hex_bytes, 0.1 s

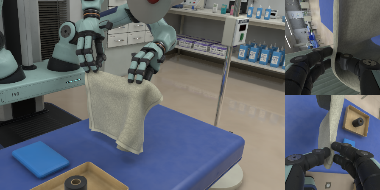R -158 295 1010, 11 86 -49, -49 -39 -78, 1, tips 0 -15 175, 15 6 179, -15 10 176. L 1 299 899, -36 36 -86, 19 93 31, 1, tips 0 15 177, 15 -7 178, -15 -9 179. Camera 569, 2 36 93, 100 -7 0

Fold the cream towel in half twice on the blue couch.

800800800800800800FFF800800800800800800800800800800800800800800800FFF800800800800800800800800800
